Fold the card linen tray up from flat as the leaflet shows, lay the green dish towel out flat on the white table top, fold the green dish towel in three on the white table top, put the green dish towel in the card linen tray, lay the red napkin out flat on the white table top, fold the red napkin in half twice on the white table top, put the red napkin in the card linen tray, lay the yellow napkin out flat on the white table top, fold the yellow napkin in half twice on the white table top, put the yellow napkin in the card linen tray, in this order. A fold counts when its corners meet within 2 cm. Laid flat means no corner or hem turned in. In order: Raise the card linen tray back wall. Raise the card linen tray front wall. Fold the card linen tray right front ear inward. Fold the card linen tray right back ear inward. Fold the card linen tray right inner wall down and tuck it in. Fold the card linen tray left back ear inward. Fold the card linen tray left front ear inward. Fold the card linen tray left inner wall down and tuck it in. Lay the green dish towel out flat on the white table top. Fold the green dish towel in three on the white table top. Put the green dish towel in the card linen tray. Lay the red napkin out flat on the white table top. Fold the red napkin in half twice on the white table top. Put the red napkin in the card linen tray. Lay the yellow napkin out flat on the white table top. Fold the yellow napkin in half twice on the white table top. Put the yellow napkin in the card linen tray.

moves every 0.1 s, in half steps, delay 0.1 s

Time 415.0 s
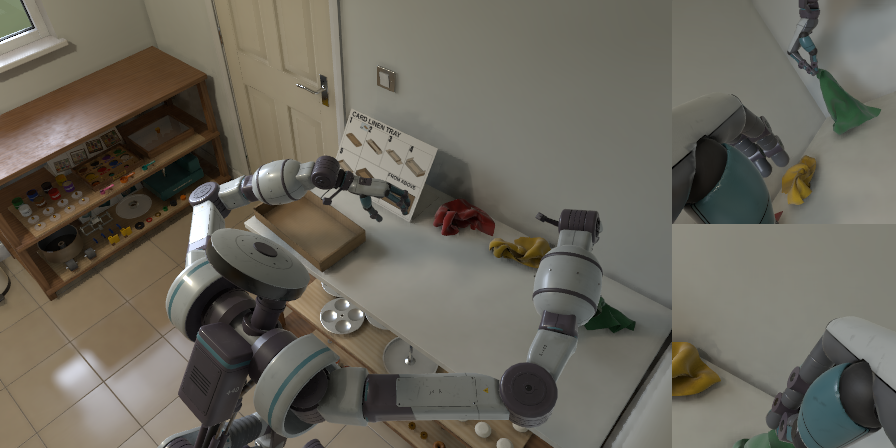C545 R652800512506600505572493569000t517555651i530557653m504564655e583778392 L524811571550586491415551515074t521489653i530395655m506395654e372817600

R460430478505492495500 L471482480495510483500
R458436478503492495500 L473486480494510485500
R461438482504494497500 L477484481496508484500
R463444485504494497500 L479484485496508484500
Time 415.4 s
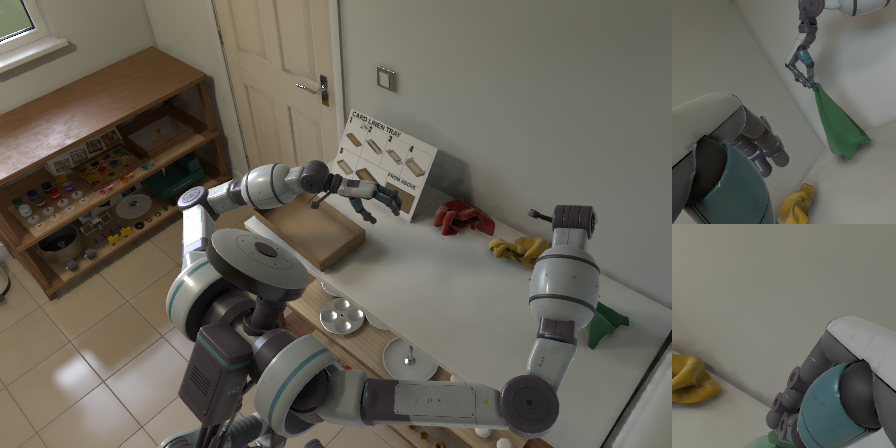C545 R644786508509599509568487572000t517555651i530557653m504564655e581775385 L518807566559579484423561519074t521489653i530395655m506395654e362819598

R464446487504494497500e493482481 L482484487496508486500
R464450487504494497500e490482477 L484486488496508486500
R466454487504496497500 L486488488496506488500
R480472489 L493494493
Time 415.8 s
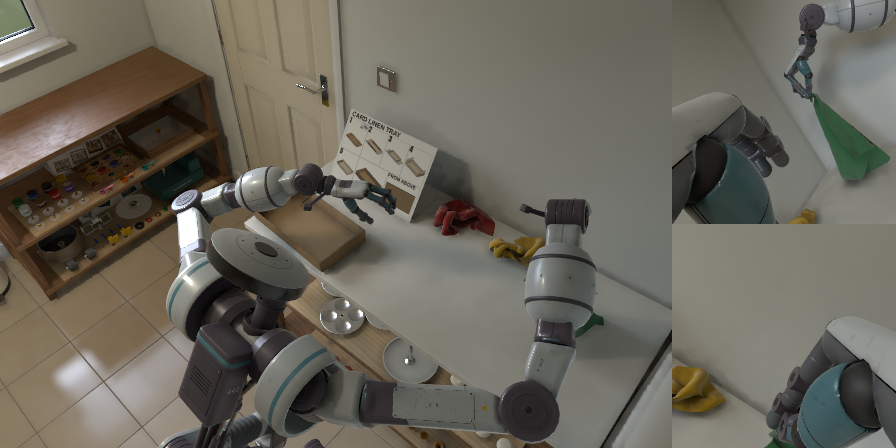C545 R636775505511599512565483574000t517555651i530557653m504564655e580772380 L515804563566572480431569521074t521489653i530395655m506395654e356821596

R491486497500498500500
L502500500
hold
hold
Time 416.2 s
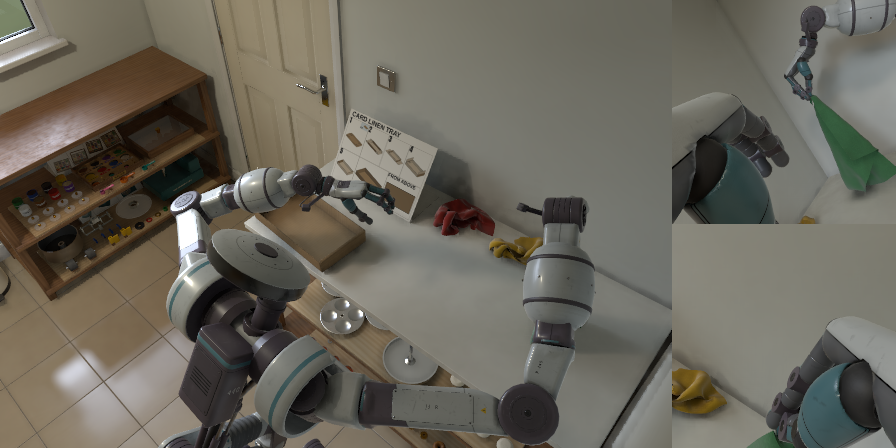C545 R635773504511599513564483575000t517555651i530557653m504564655e579772379 L514803563567571478432570521074t521489653i530395655m506395654e355822595

hold
L498500500
L498500500
hold
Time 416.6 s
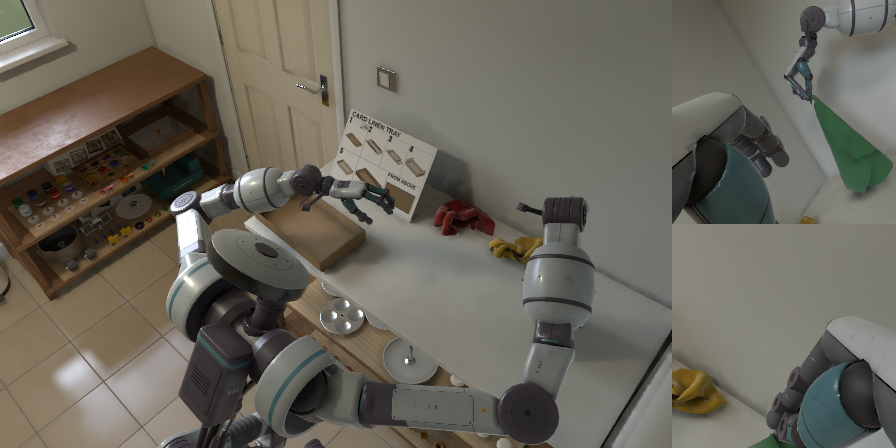C545 R634772504511599513564483575000t517555651i530557653m504564655e579772379 L514803563567571478432570521074t521489653i530395655m506395654e355822595

hold
hold
hold
hold
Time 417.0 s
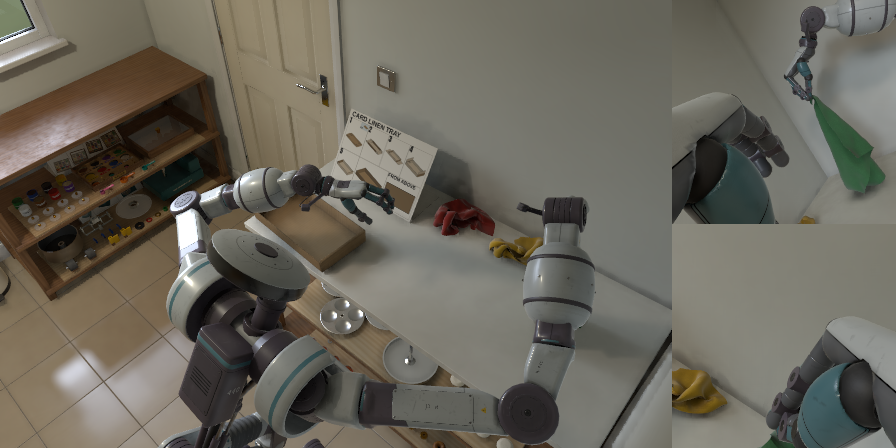C545 R634773504511599513564483575000t517555651i530557653m504564655e579772379 L514803563567571478432570521074t521489653i530395655m506395654e355822595

hold
hold
hold
hold
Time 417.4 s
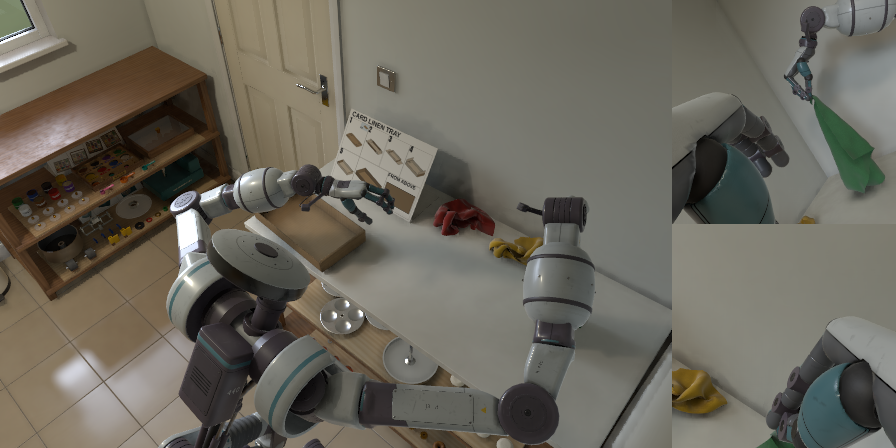C545 R634773504511599513564483575000t517555651i530557653m504564655e579772379 L514803563567571478432570521074t521489653i530395655m506395654e355822595

hold
hold
hold
hold
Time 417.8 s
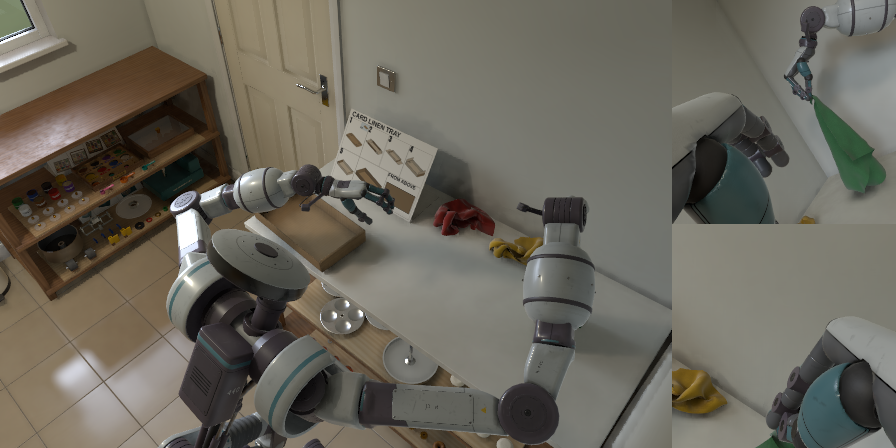C545 R634773504511599513564483575000t517555651i530557653m504564655e579772379 L514803563567571478432570521074t521489653i530395655m506395654e355822595

hold
hold
hold
hold
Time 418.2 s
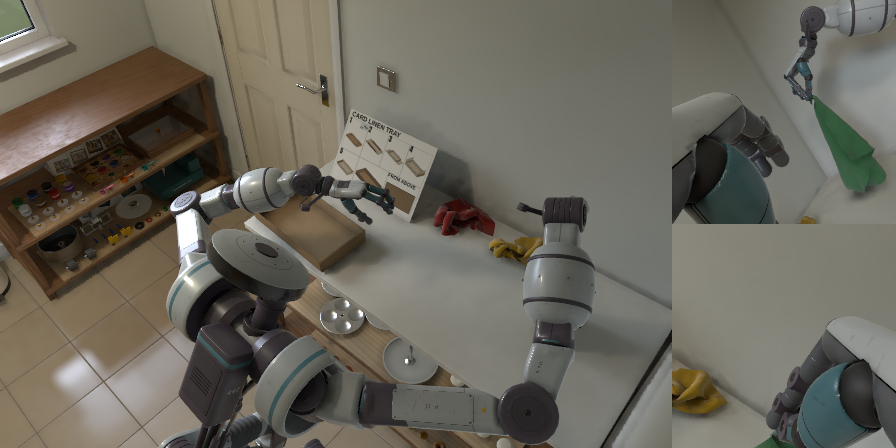C545 R634773504511599513564483575000t517555651i530557653m504564655e579772379 L514803563567571478432570521074t521489653i530395655m506395654e355822595

hold
hold
hold
hold
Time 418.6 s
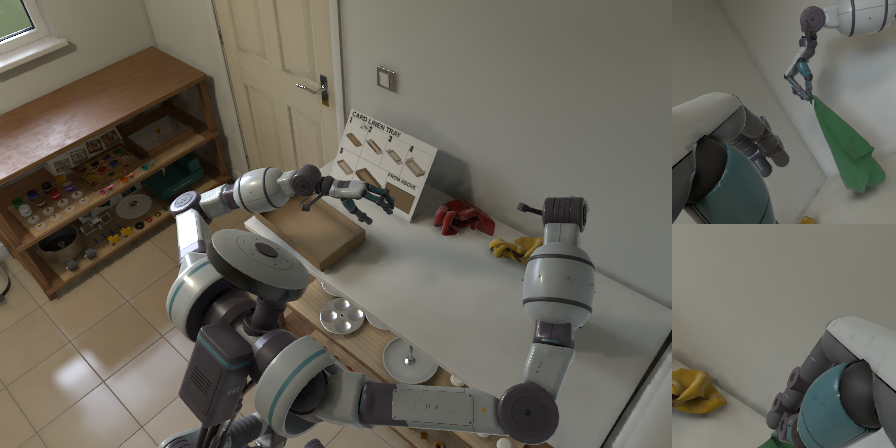C545 R634773504511599513564483575000t517555651i530557653m504564655e579772379 L514803563567571478432570521074t521489653i530395655m506395654e355822595

hold
hold
hold
hold
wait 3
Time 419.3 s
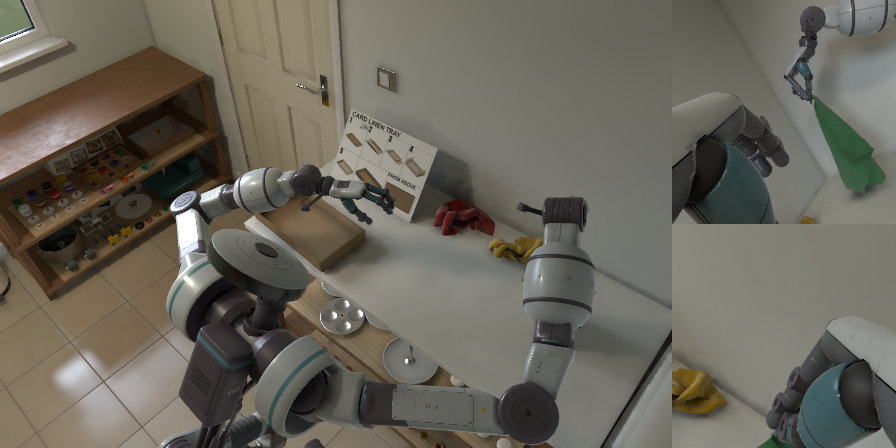C545 R634773504511599513564483575000t517555651i530557653m504564655e579772379 L514803563567571478432570521074t521489653i530395655m506395654e355822595

hold
hold
hold
L519506493492498501500e515498504
L540510484484494504500
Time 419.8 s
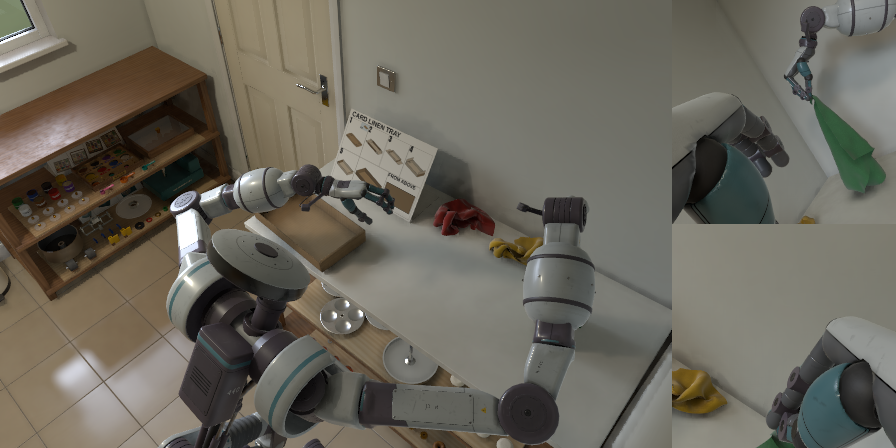C545 R634773504511599513564483575000t517555651i530557653m504564655e579772379 L514803563567571478432571521074t521489653i530395655m506395654e355822595

L552514480481494505500i500501500m500501500
L554514480479494505500t500499500
L554514482477492508500t501497500i500502500
L556516479477490508500t500499500m500501500
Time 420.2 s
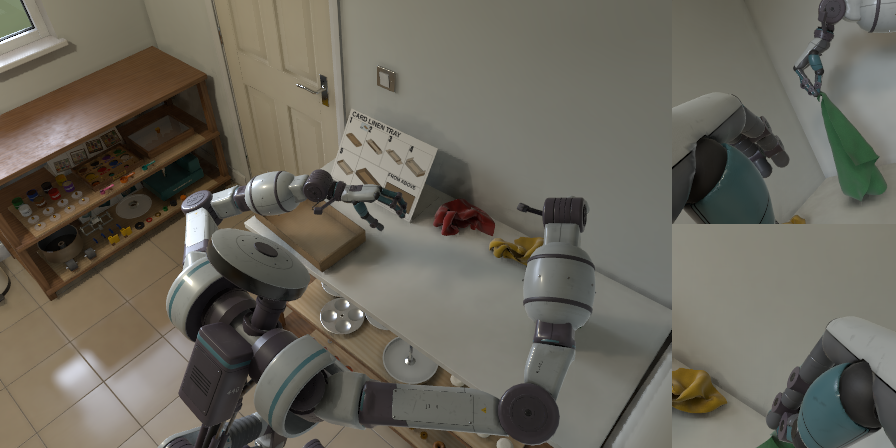C545 R635773504511599513564483575000t517555651i530557653m504564655e579771379 L524806558565570471429570508073t521489653i530396655m506395655e364823597

L561516477475490508500t500498500i500502500m500501500
L566520472473490508500t500493500i499506500m500504500
L574520470471488508500t500499500i500501500m500501500
L578520470469488509500t500495500i500504500m500502500
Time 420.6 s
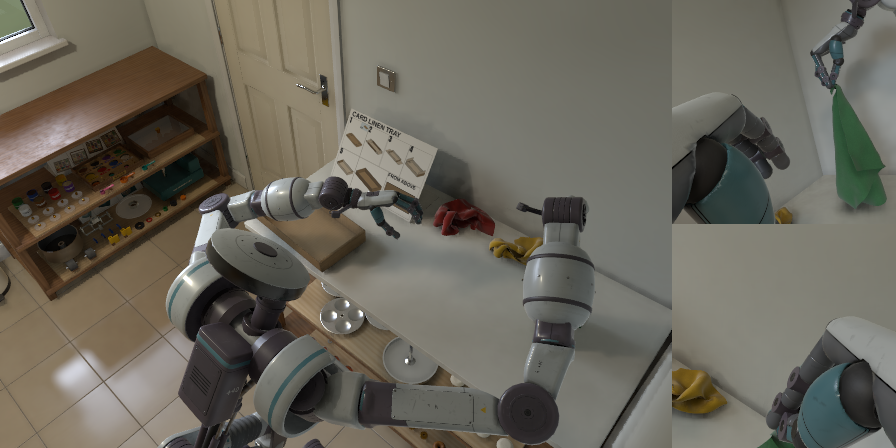C545 R634772504511599513564483575000t517555651i530557653m504564655e579771379 L537809553563568462424565490065t521484654i530400655m506398655e378828598

L580520470467488509500t500502500i500498500
L582522469467488509500t500501500i500499500m500502500e594558478
L586524467465486509500t500501500i500499500e597560471
L590524466465486509500t500499500i500501500m500502500
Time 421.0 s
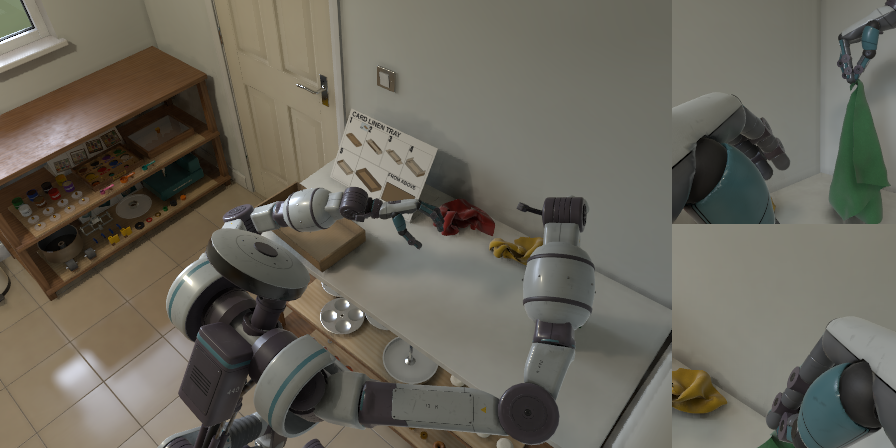C545 R634772504511599513564483575000t517555651i530557653m504564655e579771379 L554813546562562451422554470065t521484654i530399655m506399655e396839595

L590526466465486509500t500497500i500502500m500501500
L590526466467486509500t500499500i500501500m500501500
L584526469467486509500t500497500i500502500m500502500
R500500500 L578524470467488509500t500493499i500505499m500503499
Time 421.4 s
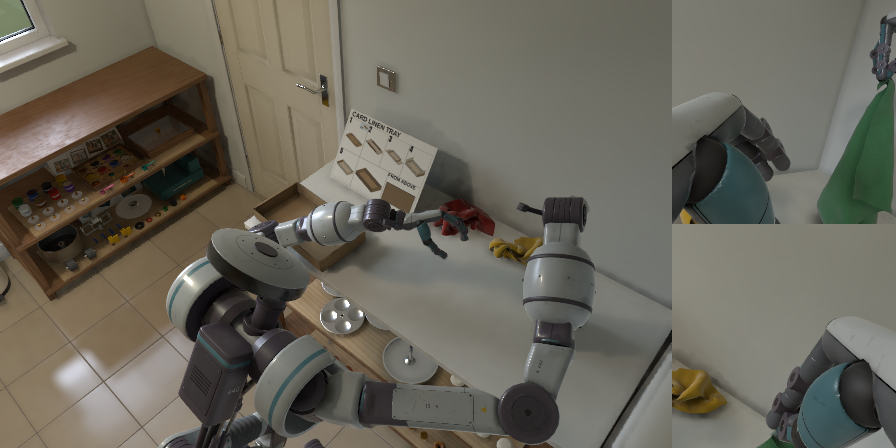C545 R634773504511599513564483575000t517555651i530557653m504564655e579771379 L572818538562553442422538451062t521483654i530401655m506400655e417851587

L570522471469488509500t500499500i500501500m500501500e573538450
L566520470471488508500i500501500m500501500
L565526472473490510500
L503504510498500500500t500501500
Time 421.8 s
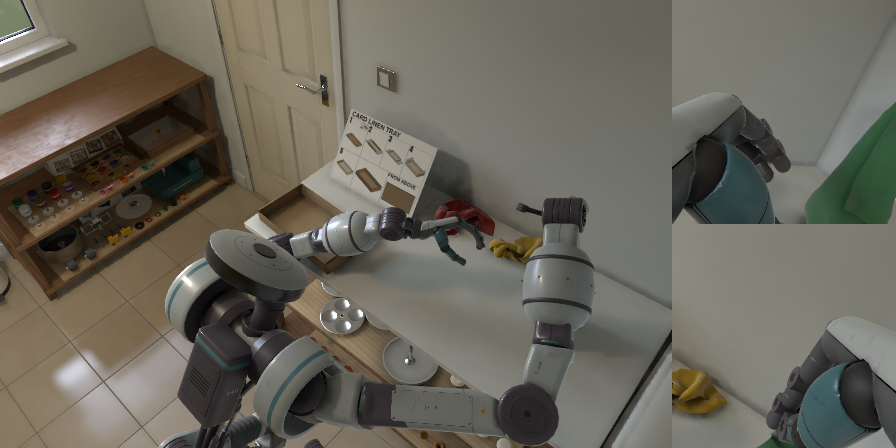C545 R634772503511599513564483575000t517555651i530557653m504564655e579771379 L583820533563546438423526442058t521481653i530403654m506402654e430858579

L503504508498500500500
L503504506
hold
hold
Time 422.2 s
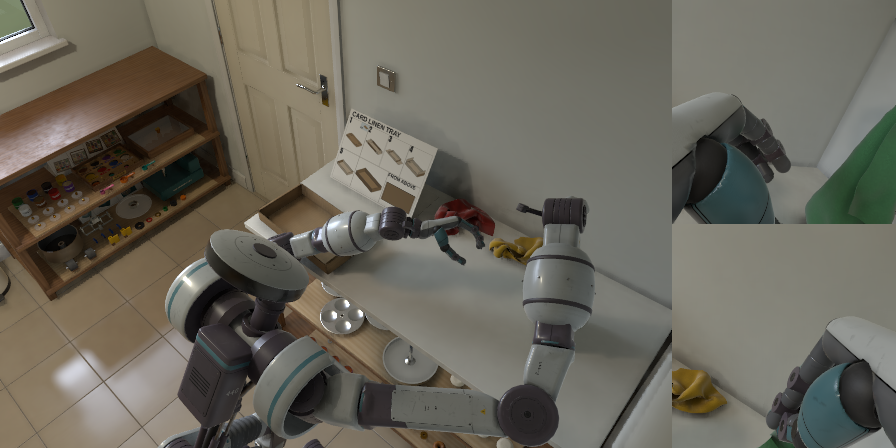C545 R634772503511599513564483575000t517555651i530557653m504564655e579771379 L583819534563546438423526441058t521481653i530403654m506403654e430858579

L503504506e499494504
Le496484513
Le493476517
hold
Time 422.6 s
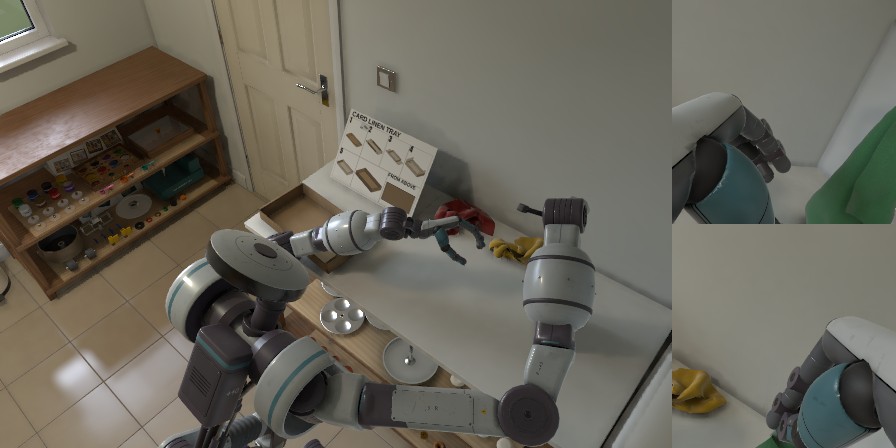C545 R634772503511599513564483575000t517555651i530557653m504564655e579771378 L583820534563546437423526441058t521481653i530403654m506403654e430857579

hold
hold
hold
hold
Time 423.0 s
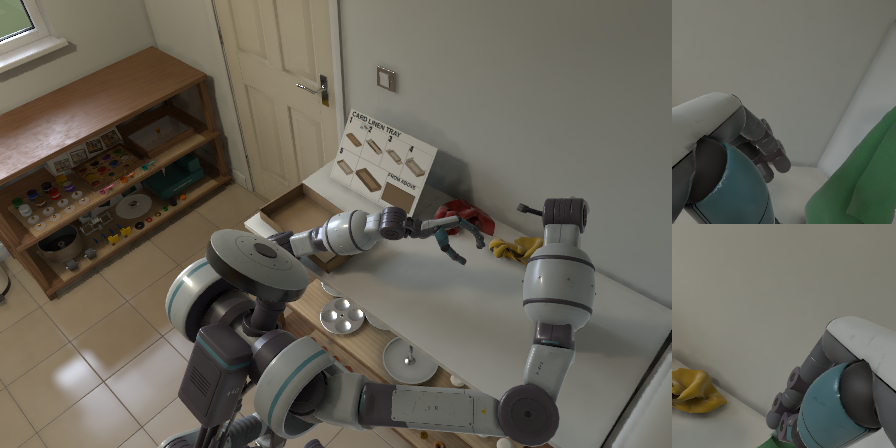C545 R634772503511599513564483575000t517555651i530557653m504564655e579771379 L583820534563546437423526441058t521481653i530403654m506403654e430857579

hold
hold
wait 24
L489490508508502497500t500499500
L477474512516506496500m500501500
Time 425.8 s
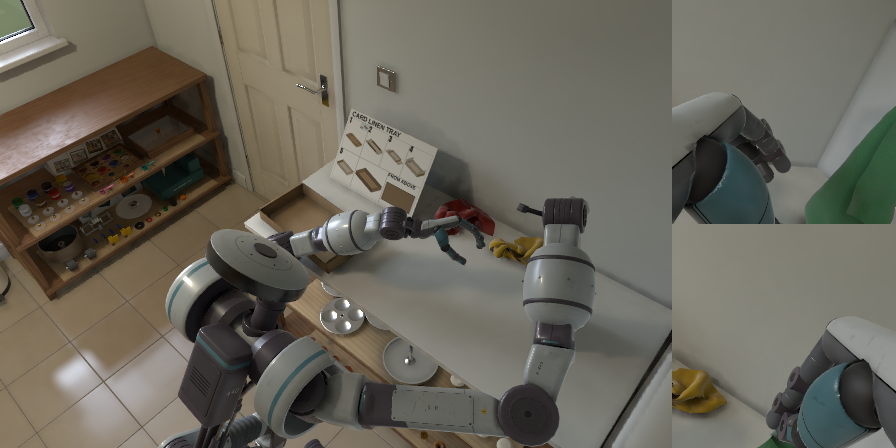C545 R634772503511599513564483575000t517555651i530557653m504564655e579771379 L583819534563546437423526442058t521481653i530403654m506403654e430857579

L468458513521508495500
L463450510525508492500
L457444509529510492500
L457444513531510491500
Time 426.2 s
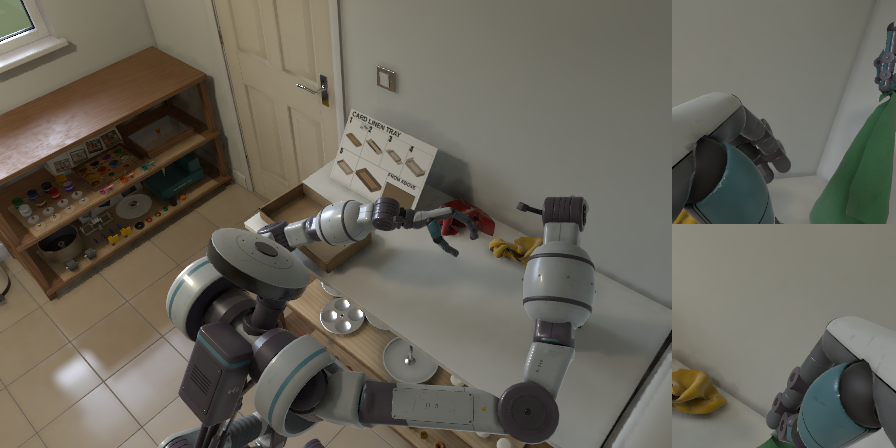C545 R634772504511599513564483575000t517555651i530557653m504564655e579771379 L576811537563553442422539451057t521480653i530403654m506404654e426850585

L458446515529510492500e464436540
L462452514527510492500
L466456513525510492500
L471464508519508495500
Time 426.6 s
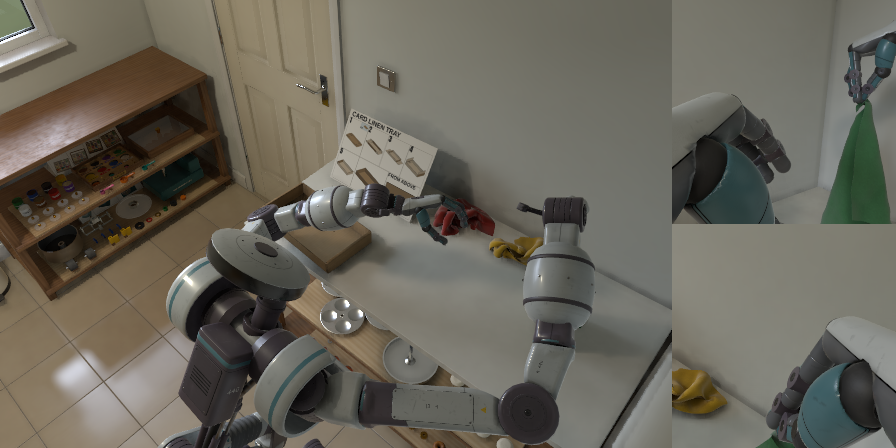C545 R634773504511599513564483575000t517555651i530557653m504564655e579771379 L568801540563560450422553466057t521480653i530403654m506404654e419838593

L483480505512504496500
L494494501504502499500
L502502502
L502500502
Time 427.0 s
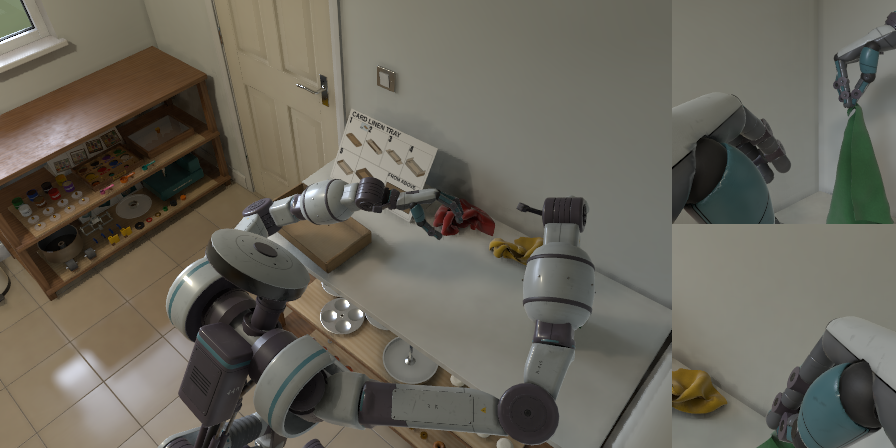C545 R634773504511599513564483575000t517555651i530557653m504564655e579771379 L565797541562563453422557472057t521480653i530403654m506404654e415833595

hold
hold
hold
hold
hold
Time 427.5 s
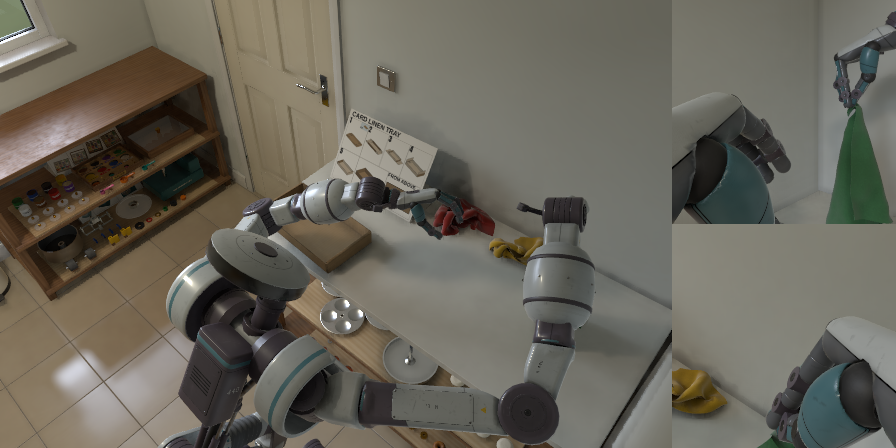C545 R634772504511599513564483575000t517555651i530557653m504564655e579771379 L565797541562562453422556472057t521480653i530403654m506404654e416833595

hold
hold
hold
hold
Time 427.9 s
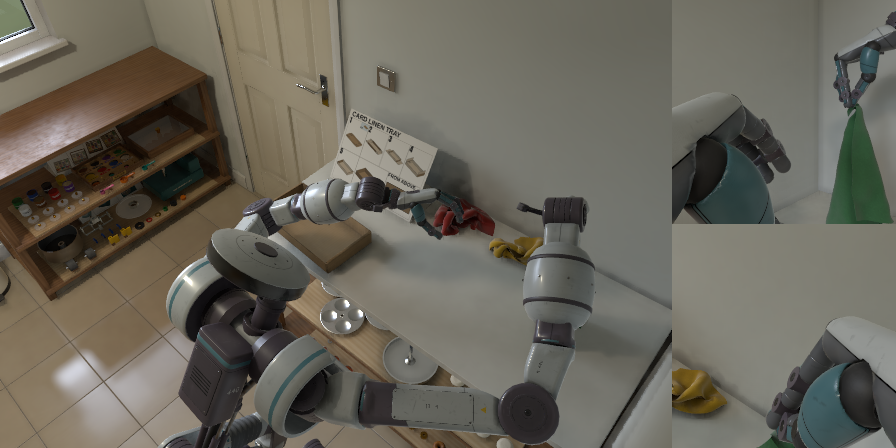C545 R634773504511599513564483575000t517555651i530557653m504564655e579771379 L565797541562562453422556472057t521480653i530403654m506404654e416833595

hold
hold
hold
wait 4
Le495490505
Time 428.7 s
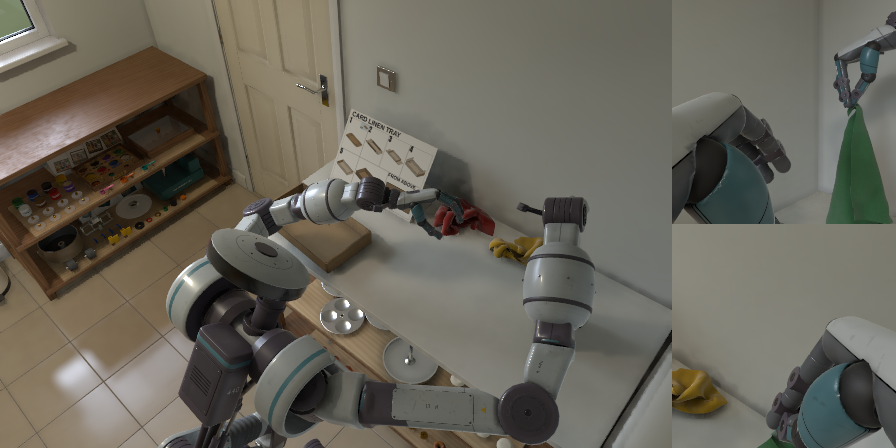C545 R634773504511599513564483575000t517555651i530557653m504564655e579771379 L565797541562562453422556472057t521480653i530403654m506404654e416833595

Le486464514
Le479442521
Le477434522
Le479434519
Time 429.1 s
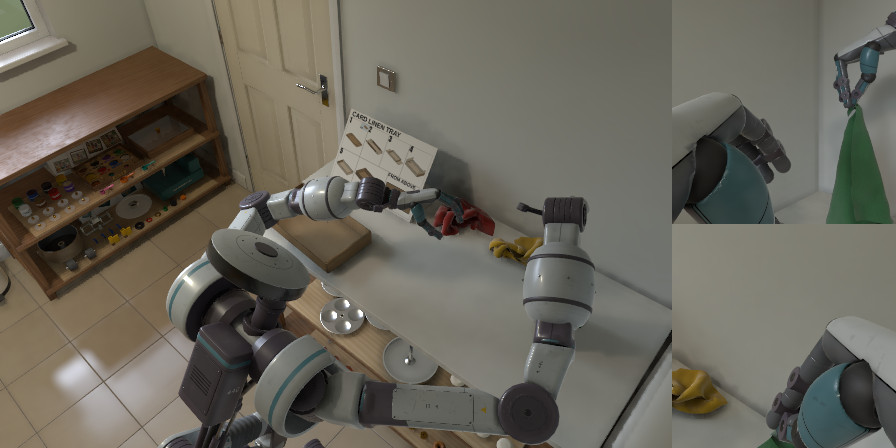C545 R634773504511599513564483575000t517555651i530557653m504564655e579771379 L565797541562562453422556472057t521480653i530403654m506404654e413827598

Le480434517
Le482434515
Le485436510
Le485436508
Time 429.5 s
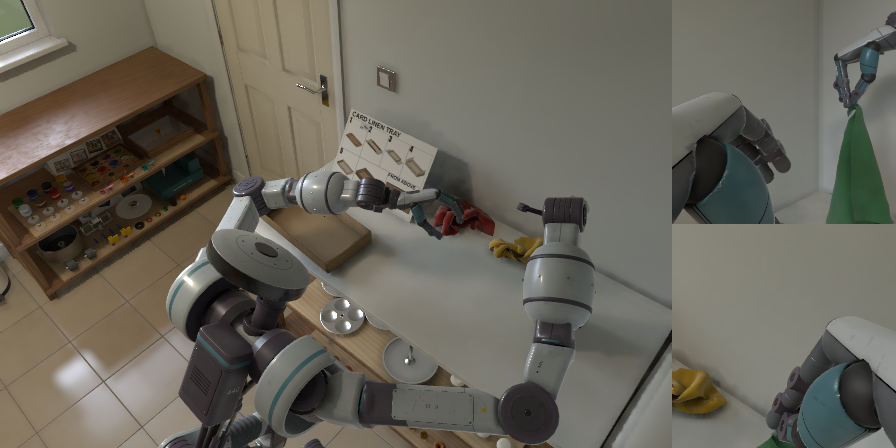C545 R635773504511599513564483575000t517555651i530557653m504564655e579771379 L565797541562562453422556472057t521480653i530403654m506404654e409814601

Le487438508
Le491440505
Le490444503
Le494454501
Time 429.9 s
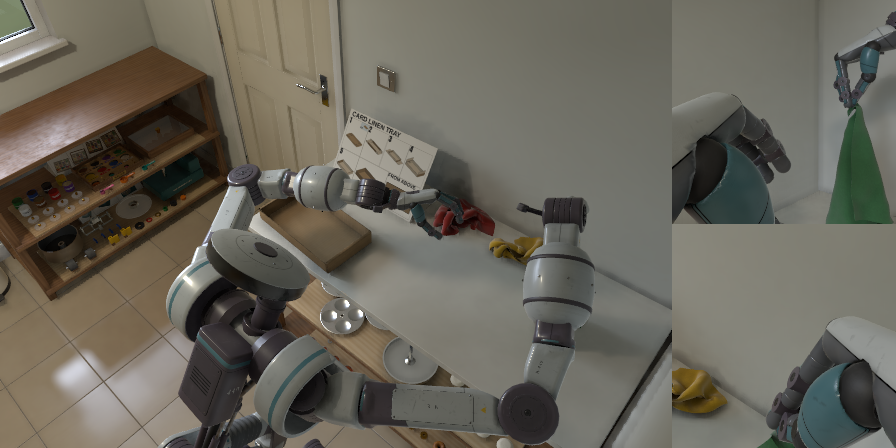C545 R634773504511599513564483575000t517555651i530557653m504564655e579771379 L565797541562562453422556472057t521480653i530403654m506404654e407801603

hold
hold
hold
hold
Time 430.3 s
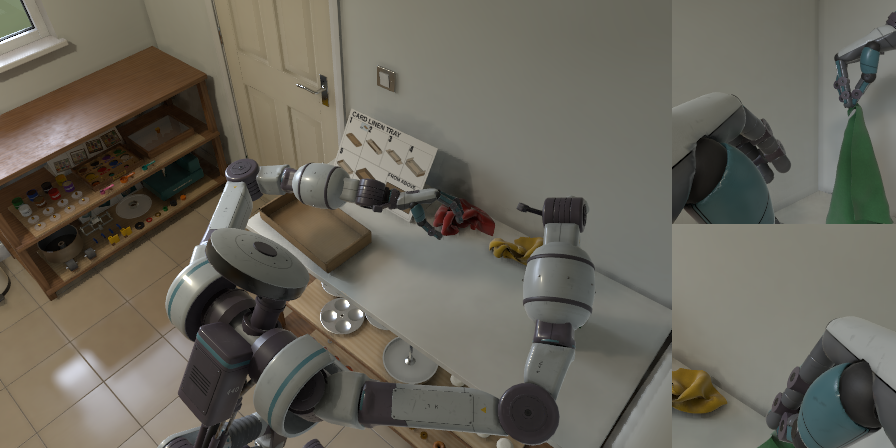C545 R634773504511599513564483575000t517555651i530557653m504564655e579771378 L565797541562562453422556472057t521480653i530403654m506404654e406796603

hold
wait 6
R494484501 L496494501496498501500
R488468504500498500500 L492490503494494503500
R485458506 L488486504493492505500
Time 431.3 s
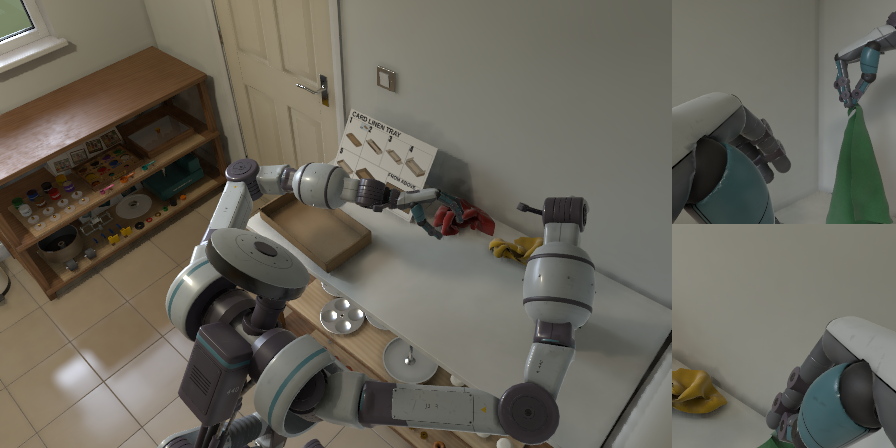C545 R634772504511599513564483575000t517555651i530557653m504564655e579771379 L565797541562562453422556471057t521480653i530403654m506404654e406796603

R483460507502498498500 L486486504491492505500
R483460505502498498500 L486484504490492503500
R481458505 L487486506491492505500
R479458509502498500500 L485482506491490505500
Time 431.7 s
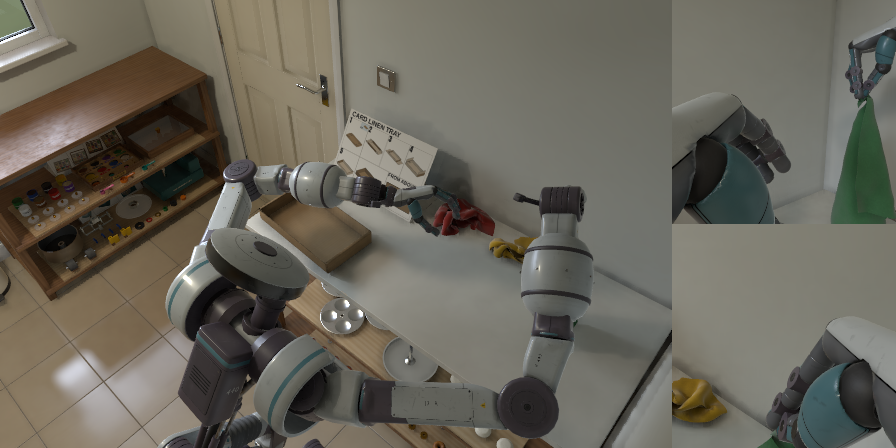C545 R631763505512598514563482576000t517555651i530557653m504564655e579768381 L562794542563561452422551463057t521480653i530403654m506404654e404797603

R476458512502496500500 L483478507491490505500
R474458514502496498500 L483480507489490506500e488488502
R470458515502496498500e496476513 L485478506489490506500
R466462517 L485480506487488508500
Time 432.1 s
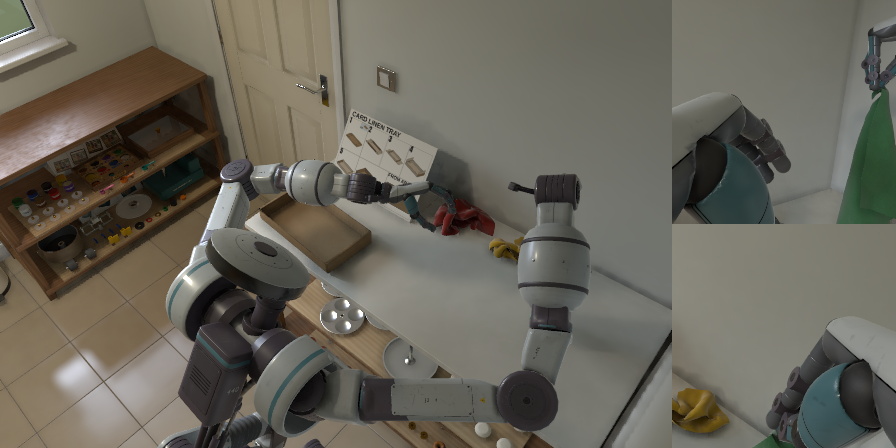C545 R626755508512598515561480577000t517555651i530557653m504564655e579765384 L559790543564560452423545454057t521480653i530403654m506404654e402796603

R463462520502496500500 L483476507487488508500
R461468520 L483478507487488508500
R459470522502496498500 L483476509487488508500
R455472525 L483476509487486508500
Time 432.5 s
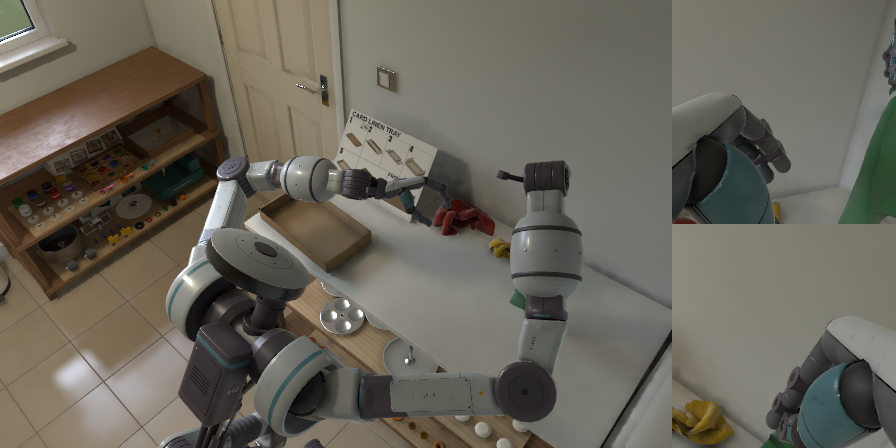C545 R619747512513598517559479578000t517555651i530557653m504564655e578760387 L556786545565559452425536444057t521480653i530403654m506404654e400793604

R454474527502496500500 L481476509487486508500
R452472528 L481478507489488506500
R452474528502498500500e503494530 L481476507489490506500
R454476527502498498500 L483478507489490506500
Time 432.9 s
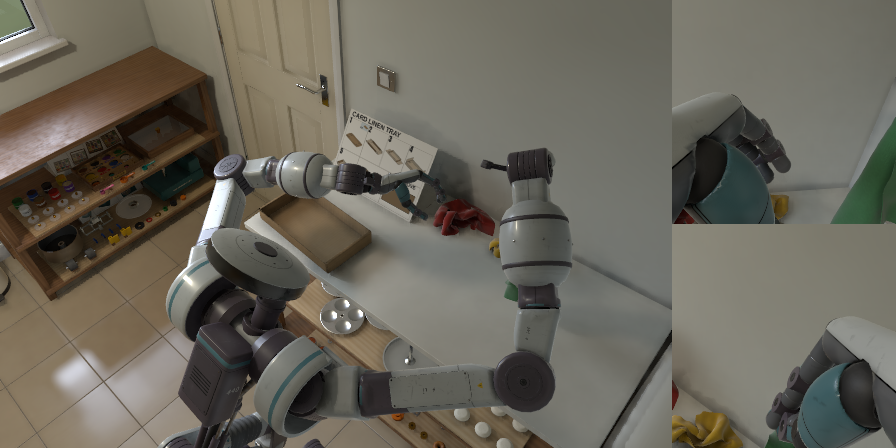C545 R609741517513597518557478579000t517555651i530557653m504564655e578757391 L552781546566558453430527434057t521480653i530403654m506404654e398791604

R456482527502496498500 L485480506489490508500
R455484525 L486484504491490507500
R455488523502498500500 L486482504491490505500
R459490522 L486482504491492505500
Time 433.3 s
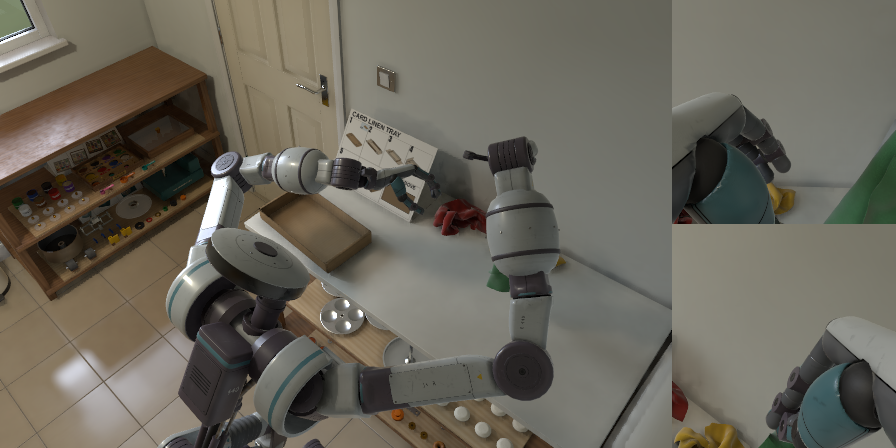C545 R600737523514597519555476580000t517555651i530557653m504564655e578756396 L549777548567557453434518427057t521480653i530403654m506404654e397788604

R461494524500498500500 L488486504493492505500
R463496524500498500500 L491488505493492505500e494480499
R467496521502498500500 L490490503492494503500e492484499
R478496513e497492507 L494490503e496490499
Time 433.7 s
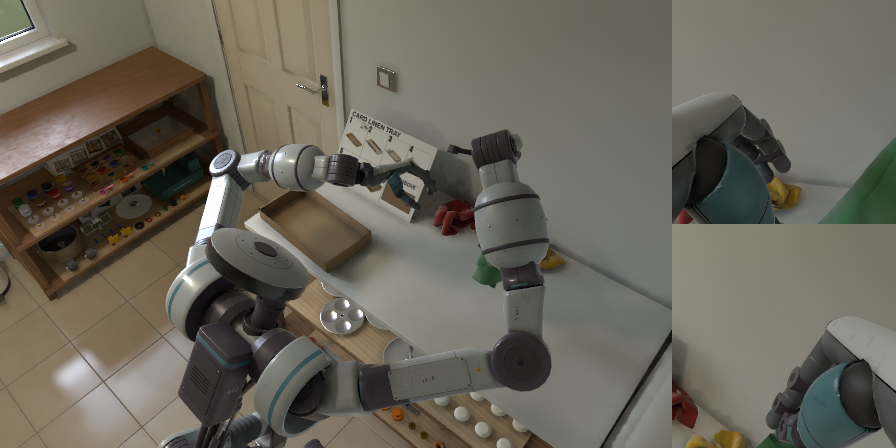C545 R592736528514597520554475581000t517555651i530557653m504564655e578754400 L546773549568557453438511423057t521480653i530403654m506404654e396785603

hold
hold
L500502500
hold
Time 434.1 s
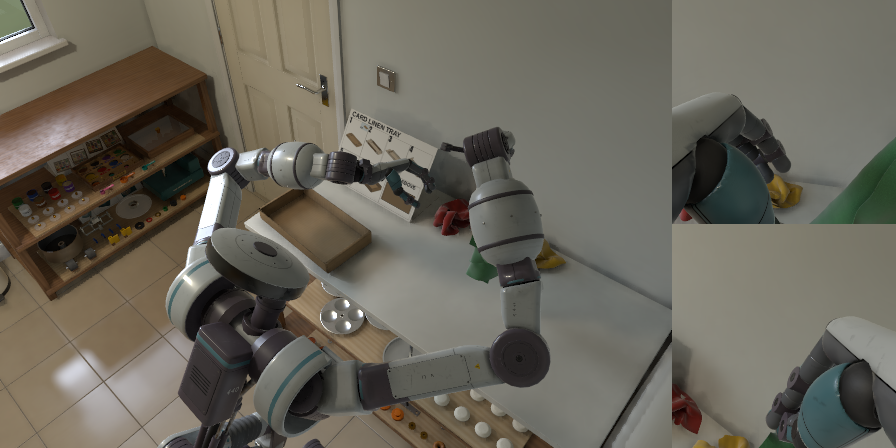C545 R589735529514597521553475581000t517555651i530557653m504564655e577753401 L545772549568556453439509422057t521480653i530403654m506404654e395784603

hold
hold
R500500500
hold
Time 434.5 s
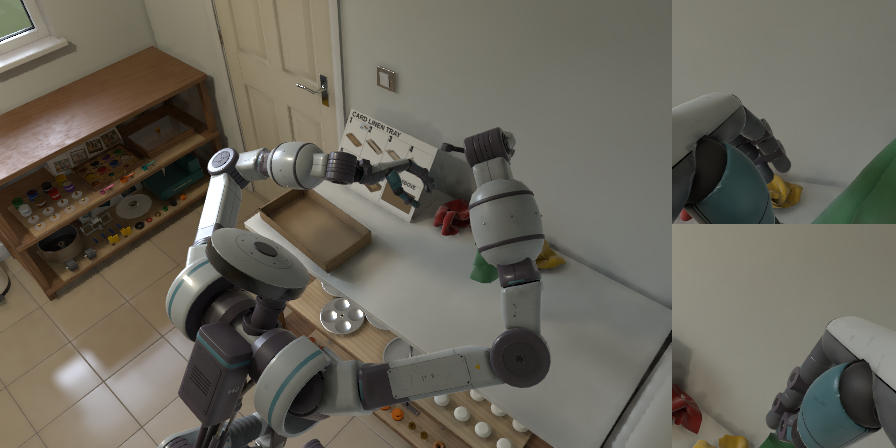C545 R589735529514597521553475581000t517555651i530557653m504564655e577753401 L545772549568556453439509422057t521480653i530403654m506404654e395784603

hold
hold
hold
hold
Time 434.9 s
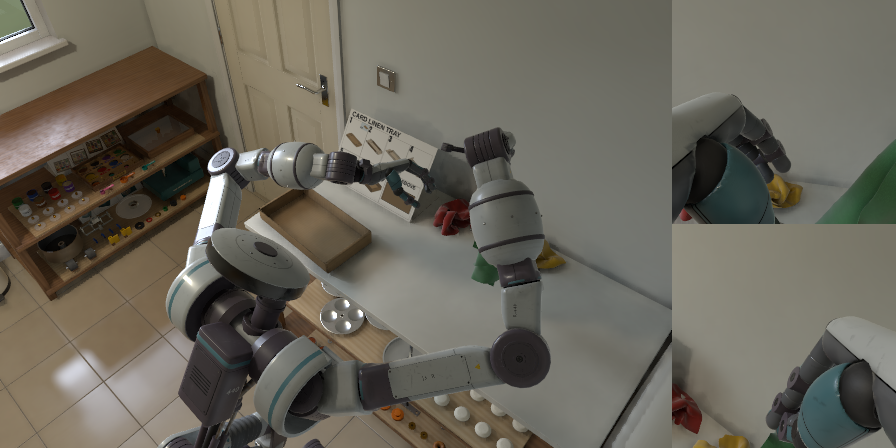C545 R589735529514597521553475581000t517555651i530557653m504564655e577753401 L545772549568556453438509422057t521480653i530403654m506404654e395784603

hold
hold
hold
hold
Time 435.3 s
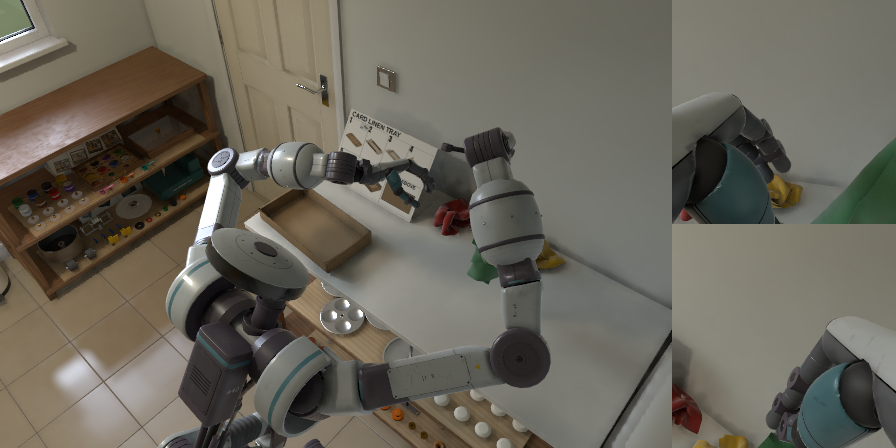C545 R589735529514597521553475581000t517555651i530557653m504564655e577753401 L545772549568556453439509422057t521480653i530403654m506404654e395784603

hold
hold
hold
hold
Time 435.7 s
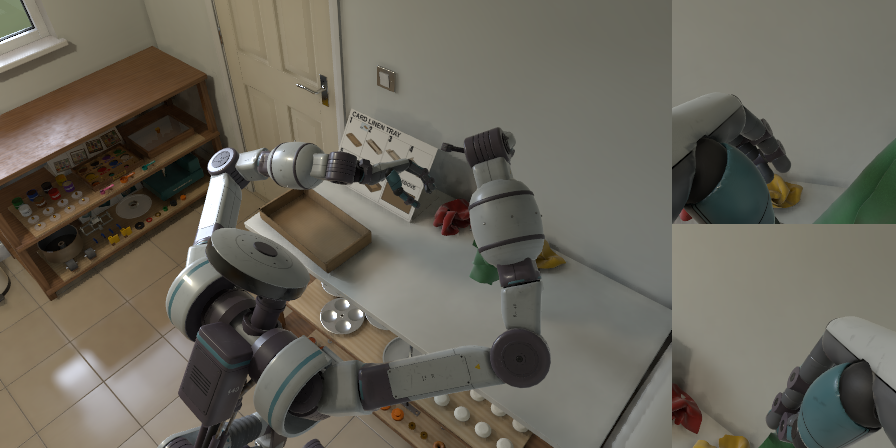C545 R589735529514597521553475581000t517555651i530557653m504564655e577753401 L545772549568556453438509422057t521480653i530403654m506404654e395784603

hold
hold
hold
hold
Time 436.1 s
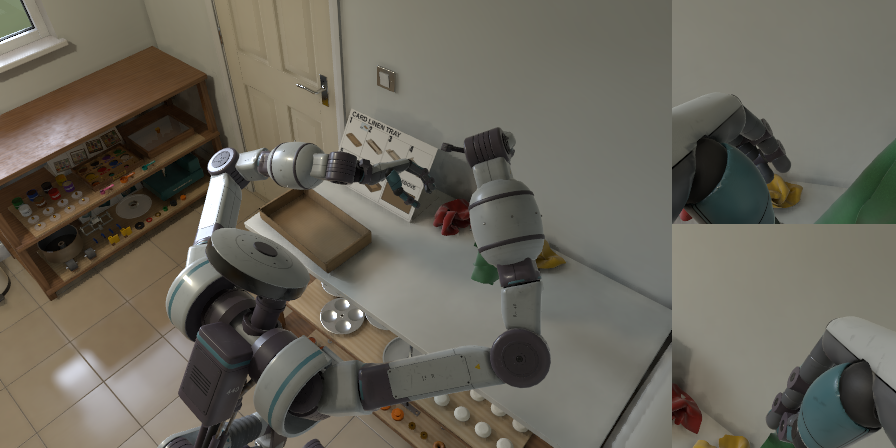C545 R589735529514597521553475581000t517555651i530557653m504564655e577753401 L545772549568556453438509422057t521480653i530403654m506404654e395784603

hold
hold
hold
hold
